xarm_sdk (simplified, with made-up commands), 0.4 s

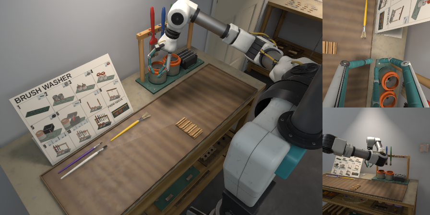R 599 -228 173, 21 18 -96, 91 -40 13, 24, tips 0 -19 199, 16 9 199, -15 9 200. Base. Camera -30 386 851, 49 -50 -72, -70 -71 2
arm.set_servo_cartesian([599.1, -227.7, 173.4, 172.5, -14.1, 68.1])
arm.set_gripper_position(117)
arm.move_thumb(0.0, -18.7, 199.5)
arm.move_index(16.0, 9.3, 199.2)
arm.move_middle(-15.5, 9.2, 199.6)
base.move(0.0, 0.0, 0.0)

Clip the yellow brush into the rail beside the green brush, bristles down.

arm.set_servo_cartesian([585.0, -133.3, 125.2, 174.2, -12.9, 77.1])
arm.set_gripper_position(115)
arm.move_thumb(0.0, -18.0, 199.2)
arm.move_index(15.6, 9.0, 198.9)
arm.move_middle(-14.8, 8.6, 199.3)
base.move(0.0, -0.2, 0.0)
